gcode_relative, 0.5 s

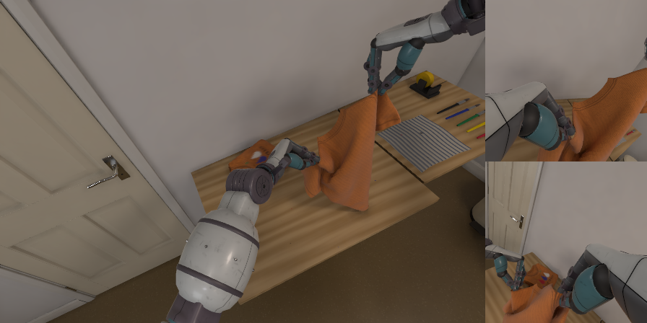R 660 13 1346, 2 16 -99, 90 42 9, 0, tips 20 48 154, 31 63 155, 6 60 152. L 659 173 1149, -16 -80 -58, -98 20 0, 0, tips 17 -60 150, 31 -60 154, 7 -66 157. Base. Camera 264 429 1734, 64 -9 -77, -32 -93 -16

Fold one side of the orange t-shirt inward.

T1 G91 G1 X8.2 Y-21.1 Z-22.8 A5.3 B0.0 C-5.3 S0.0
T2 G91 G1 X-12.6 Y34.6 Z50.2 A11.8 B-4.6 C7.8 S0.0
